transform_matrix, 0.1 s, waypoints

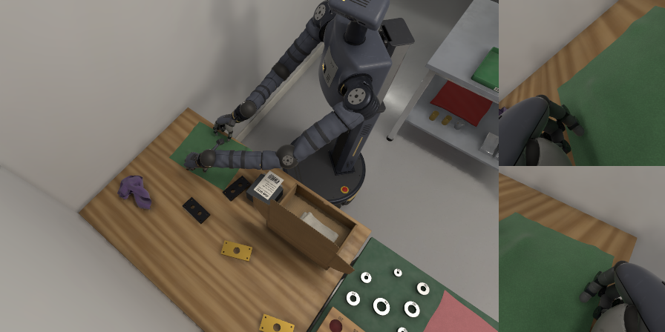R 596 37 25, 22 30 -93, 79 -61 -1, 33, tips 15 14 124, 15 80 126, 6 44 74, -10 40 66, -22 39 59. L 725 182 24, 3 4 -100, -75 66 1, 34, tips 15 -13 124, 16 -80 125, 7 -44 74, -10 -40 66, -22 -39 59. Base. Camera 530 896 1386, -2 -45 -89, -99 15 -5
right matrix: 0.572 0.789 0.224 0.596 0.729 -0.614 0.302 0.037 0.376 -0.009 -0.927 0.025; gripper: 0.033; thumb: 0.015 0.014 0.124; index: 0.015 0.080 0.126; middle: 0.006 0.044 0.074; ring: -0.010 0.040 0.066; little: -0.022 0.039 0.059
left matrix: -0.659 -0.752 0.026 0.725 -0.750 0.660 0.041 0.182 -0.048 0.007 -0.999 0.024; gripper: 0.034; thumb: 0.015 -0.013 0.124; index: 0.016 -0.080 0.125; middle: 0.007 -0.044 0.074; ring: -0.010 -0.040 0.066; little: -0.022 -0.039 0.059
base: 0.000 0.000 0.000

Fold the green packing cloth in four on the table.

right matrix: 0.571 0.790 0.225 0.596 0.730 -0.613 0.302 0.037 0.377 -0.009 -0.926 0.019; little: -0.021 0.040 0.059
left matrix: -0.647 -0.762 0.030 0.725 -0.761 0.647 0.045 0.182 -0.054 0.007 -0.999 0.018; gripper: 0.033; thumb: 0.015 -0.014 0.124; little: -0.021 -0.039 0.060
base: 0.000 0.000 -0.001
